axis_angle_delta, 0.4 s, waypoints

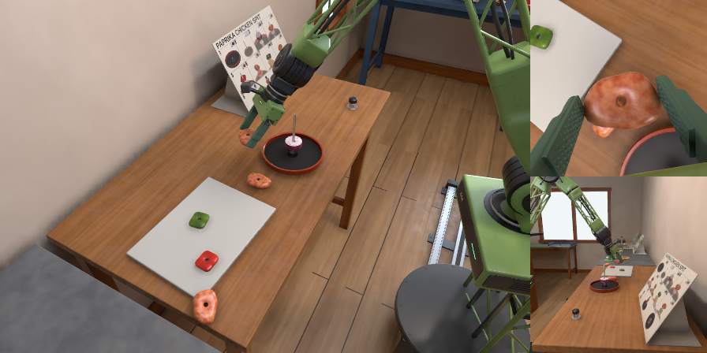R 838 -6 154, 49 26 -83, 46 -89 0, 74. Base. Camera 599 825 815, 16 -71 -69, -98 -21 -1

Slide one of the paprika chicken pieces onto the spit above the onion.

position: -11.2 -11.1 4.3; rotation: 0.02 0.04 -1.00 6.7; gripper: 7.1
base: 0.0 0.0 0.0
